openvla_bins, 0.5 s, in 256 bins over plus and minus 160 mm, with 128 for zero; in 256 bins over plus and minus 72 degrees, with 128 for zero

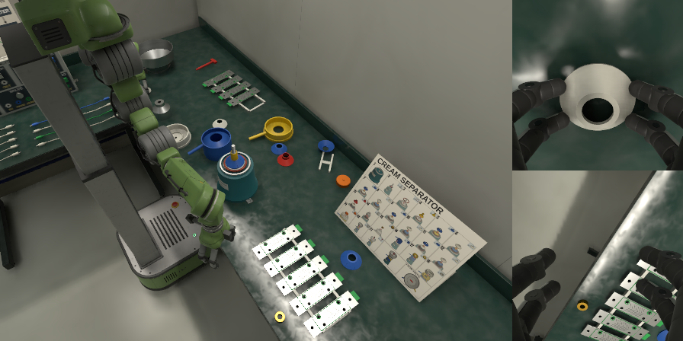R -115 242 1014, 2 64 77, 42 -70 57, 79, tips 19 -47 147, 18 48 147, -18 48 147, -18 -48 147. L -634 -455 1867, 2 64 77, -33 -72 61, 56, tips 18 36 140, 18 -36 139, -18 -35 139, -18 36 140. Base. Camera 1919, -2 -64 -77

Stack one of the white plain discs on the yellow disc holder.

128 127 128 128 128 128 159 128 128 128 128 128 128 128 128 128 128 128 128 148 131 108 128 129 129 81 128 127 127 128 129 127 128 129 128 128 127 127 128 128 128
